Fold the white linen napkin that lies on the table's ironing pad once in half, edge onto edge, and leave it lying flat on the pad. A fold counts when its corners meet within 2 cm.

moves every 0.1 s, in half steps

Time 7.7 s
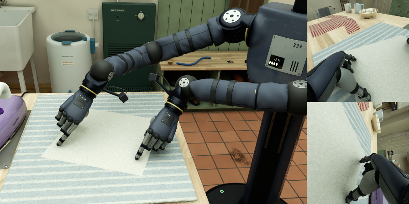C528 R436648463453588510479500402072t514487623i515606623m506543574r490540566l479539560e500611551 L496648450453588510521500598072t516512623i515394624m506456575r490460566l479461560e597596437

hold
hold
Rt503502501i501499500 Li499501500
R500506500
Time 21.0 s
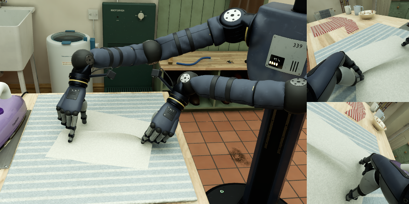C528 R443647467500600500479500402066t515492624i515603625m506544574r490540566l479539560e499609547 L497647456452587508521502598000t517463626i517448625m507456565r490458558l478459553e596595439

Ri500507497
Ri501506497
Rt500505501i500498500
Rt500509502i500491503m500500497r500500497l500500498
R498508499498500499500t501510502i500490503l501500497
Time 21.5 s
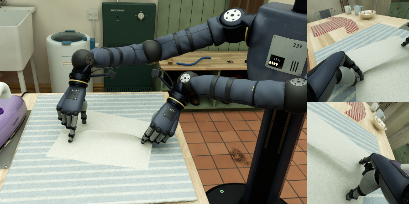C528 R443647467500600500479500402062t514494625i515600626m506544573r490540565l479539559e499609547 L497647456452587508521502598000t517463626i517448625m507456565r490458558l478459553e596595439

Rt501510502i501492502m500500497r500500497
Rm500500497r500500497l501501497
Ri500496501m500500497r500500497
Rt501506501i500496501m500500497r500500497l500500498
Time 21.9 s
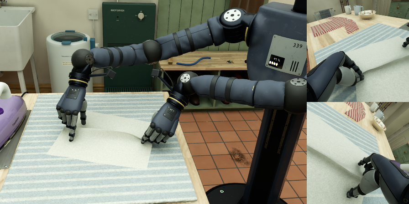C528 R443647467500600500479500402056t515498626i515595627m506544569r491540561l479540555e499609548 L497647456452587508521502598000t517463626i517448625m507456565r490458558l478459553e596595439

Rm500500497r500500497l500500498
Rm500500497l500500498
Rm500500497r500501498l500501498
Rm500500497r499501498l500501498
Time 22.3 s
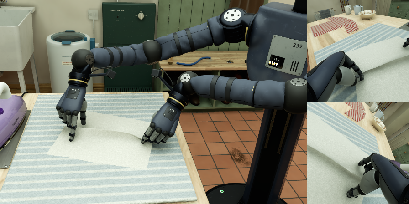C528 R443647467500600500479500402055t515499626i515594627m506544565r491540558l479541553e499609548 L497647456452587508521502598000t517463626i517448625m507456565r490458558l478459553e596595439

Rm500501498
Rm500501498r499501499
R498500499t500505500i500498500r500502499l500501499
R498496499t500504500
R498496499m500500501
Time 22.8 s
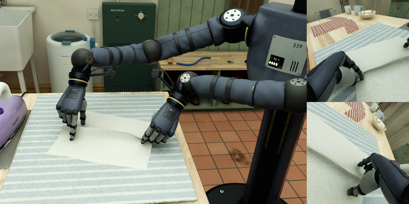C528 R443646467500600500479500402049t515503626i515590628m506545563r490542556l478542551e499609547 L497647456452587509521502598000t517463626i517448625m507456565r490458558l478459553e596595439

R498496499i500503499l500499501
Rt500496499i500511498m500499511r500498510l501497509
Rt500498499i500509498m500499511
Rt500499499i500507498
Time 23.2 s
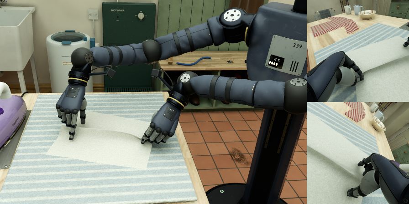C528 R443646467500600500479500402053t515501625i515594627m506543572r490540564l479539558e499608547 L497647456452587509521502598000t517463626i517448625m507456565r490458558l478459553e596595439

Rt500502499i500503498 L498500499500500500500
Rt500503499
Rt500504500
Rt500506500i500509498
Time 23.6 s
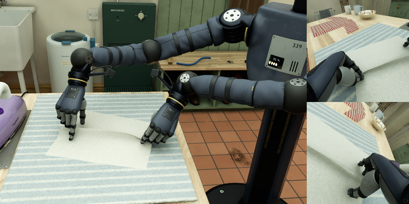C528 R443646467500600500479500402049t515504624i515593627m506544574r490540566l479539560e499608547 L497647456452587509521502598000t517463626i517448625m507456565r490458558l478459553e596595439

Rt500506500
Rt500505500 Li501507498
Rt500505500 Lt499491497i501506498m500500501r500500501
Rt500504500 Ll501500501
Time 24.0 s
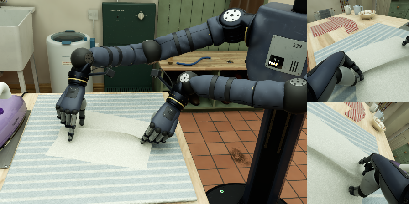C528 R443646467500600500479500402047t515510624i515601625m506544574r490540566l479539560e499608547 L497647456452587509521502598000t517463625i516448626m507456565r490458558l478459553e596595439

Rt500504500 Li501506498m500500502
Rt500503500 Lr500500501l500501501
Rt500503500
Lm500500501
R502498501t500502500
Rt500502500
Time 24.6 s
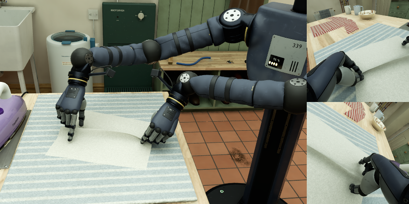C528 R443646467500600500479500402042t515515624i515601625m506544574r490540566l479539560e499608548 L497647456452587509521502598000t517463625i516448626m507456568r490458560l478460554e596595439

Ll501500501
Rt500498500i500499500
Rt500502500i500494502m500500498r500500498l500500498
Rt500501500i500497500m499500500r500499500l500500499
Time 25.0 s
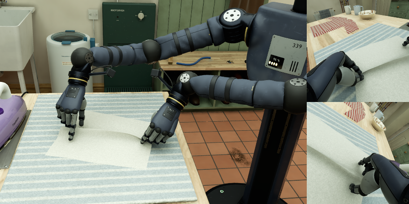C528 R443646467500600500479500402038t515516624i515596627m506544573r490540565l479539559e499608548 L497647456452587509521502598000t517463625i516448626m507456568r490458560l479460555e596595439

Rm500500501r500500501
Rt500501500i500500499m500500501r500500501l500500501
Ri500497499
Rt500501500i500496500
Rt500501500i500496500
R501502498t500501500i500495500
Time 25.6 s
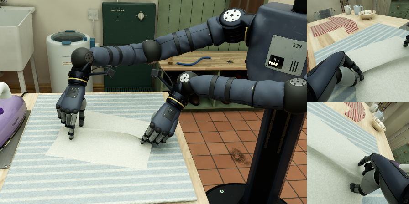C528 R443646467500600500479500402035t515518624i516592626m506544574r490540566l479539560e499608548 L497647456452587509521502598000t517463625i516448626m507456568r490458560l479460555e596595439

Rt500501500
Rt500496500i500496500
Rt500496500i500495500
Ri500495500
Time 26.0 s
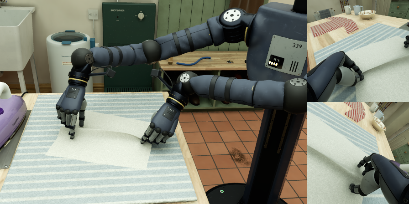C528 R443646466500600500479500402034t515515624i516586625m506544574r490540566l479539560e499608548 L497647456452587509521502598000t517463625i516448626m507456568r490458560l479460555e596595439

Ri500495500
R500502500t500499500i499495500
Ri499495500
Ri500495500
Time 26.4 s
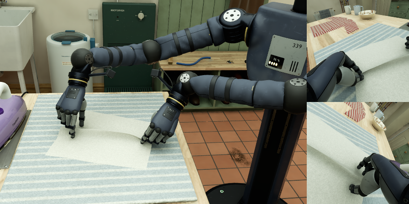C528 R443646467500600500479500402032t515514624i515579625m506544574r490540566l479539560e499609548 L497647456452587509521502598000t517463625i516448626m507456568r490458560l479460555e596595439

Ri500495500
Ri500495500
Ri500495500
Ri500495500
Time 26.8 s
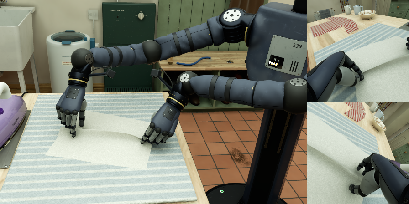C528 R443646466500600500479500402029t515514624i515574626m506544574r490540566l479539560e499609548 L497647456452587509521502598000t517463625i516448626m507456568r490458560l479460555e596595439

Ri500495500
Ri500495500
Ri500494500
Ri500494500
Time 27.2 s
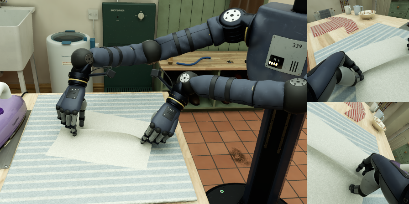C528 R443646466500600500479500402026t515514624i515567626m506544574r490540566l479539560e499609548 L497647456452587509521502598000t517463625i516448626m507456568r490458560l479460555e596595439

Ri500494500
Ri500494500
Ri500494500
Ri501494500
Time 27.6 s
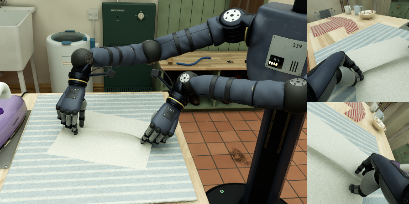C528 R443646466500600500479500402023t515514624i515560626m506544574r490540566l479539560e499609548 L497647456452587509521502598000t517463625i516448626m507456568r490458560l479460555e596595439

Ri501494500
Ri501494500
Ri501494500
Ri501494499
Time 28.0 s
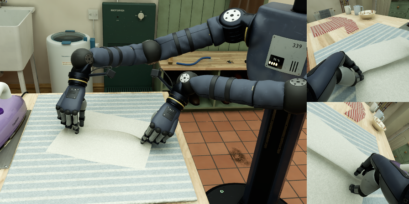C528 R443646466500600500479500402019t515514624i517553626m506544574r490540566l479539560e499609548 L497647456452587509521502598000t517463625i516448626m507456568r490458560l479460555e596595439

Ri501494498
Rt500505500i500497499
Rt500510499i500495498m500500498r500500498l500500499
Rt500507500i500499500m501500500r500501500l501500500
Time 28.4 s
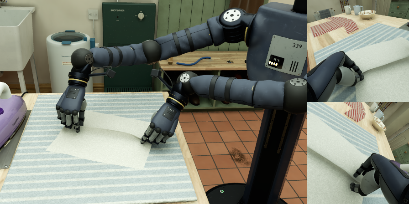C528 R443646466500600500479500402010t515520624i517547624m506544573r490540565l478539559e499609548 L497647456452587509521502598000t517463625i516448626m507456568r490458560l479460555e596595439

Rt500507500m500500501r500500501
Rt500506500m500500501r500500501l500500501
Rt500506500i500499500
Rt500506500
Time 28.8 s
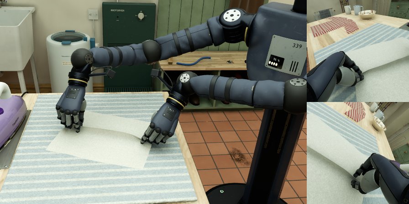C528 R443646466500600500479500402003t515527624i517547624m506544574r490540566l479539560e499609548 L497647456452587509521502598000t517463625i516448626m507456568r490458560l479460555e596595439

Rt500506500
Rt500506500
Rt500506500
Rt500506500
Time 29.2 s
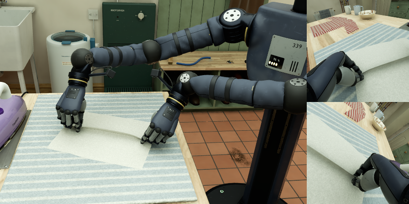C528 R443646466500600500479500402000t515532625i517547624m506544574r490540566l478539560e499609548 L497647456452587509521502598000t517463625i516448626m507456568r490458560l479460555e596595439

Rt500507500
Rt500507500 Lt499491497
Rt500508499 Ll500500499
Rt501507498i501495498l500500499 Lm500500499
Rt501510497i502491497m500500497r500500497l501500497 Lt499491498
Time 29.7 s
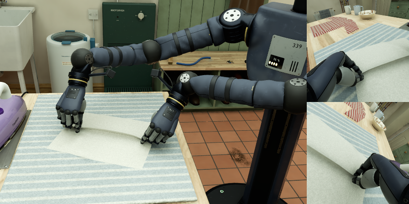C528 R443646467500600500479500402000t515535625i517549625m506544574r490540566l478539560e499609548 L497647456452587509521502598000t517463625i516448626m507456568r490458560l479460554e596595439

hold
Rm500500497r500500497 Lm500500501l500500501
Rm500500497r500500497l500500497
Rm500500497r500500497
Rm500500497r500500497
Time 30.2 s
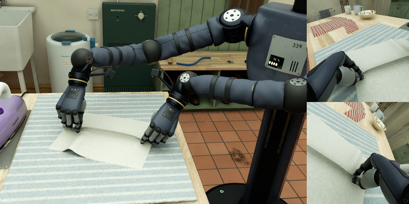C528 R443646467500600500479500402000t515535625i518549625m506544569r490540561l479539555e499609548 L497647456452587509521502598000t516462626i516447626m507456568r490458560l478460555e596595439

Rm500500497r500501498l500501498
Rm500500497r500501498
Rm500501498
Rr499501499l500501499
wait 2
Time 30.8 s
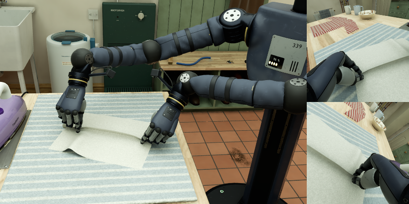C528 R443646467500600500479500402000t515535625i518549625m506545566r490542558l478541553e499609548 L497647456452587509521502598000t516462625i516447626m507456568r490458560l479460554e596595439

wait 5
Lt499491497m500500499l501500499
hold
hold
Li501508498
R500494500 L500496500
R500486500 L500488500l500499500
R500478500497500501500 L501478498497500501500i501506498
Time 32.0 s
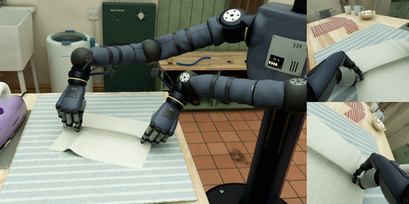C528 R443645466500600500479500402000t515535625i518549625m506545566r490542558l478541553e499608548 L497646456452587509521502598000t516463626i516448626m507456567r490458560l479460554e596594439

R500472500496500500500 L501472498496500500500t499491497
R501468498495500502500 L501466498495500502500
R500466496493500501500 L500464496493500501500t499490497
R501468494493500501500 L499468493493500501500m500500501l500501501
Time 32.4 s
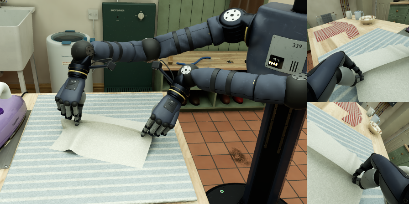C528 R443638466499600496479496402000t515535625i518549625m506545566r490542558l478541553e498607549 L497639455452587505521507597000t516464626i517449626m507456567r490458560l479459554e596590438

R501474494495500502500 L500474496495500502500i501506498
R499484497 L499484497
hold
R500500500 L500500500t499489497
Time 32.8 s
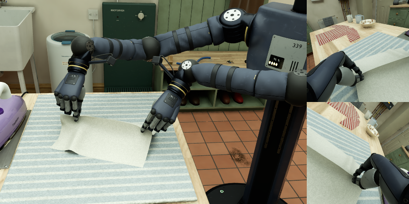C528 R443635465498600493479493402000t515535625i518549625m506545566r490542558l478541553e498606549 L497635454451587503521509597000t516464626i517449625m507456568r490458560l478460555e596588438

hold
hold
hold
hold
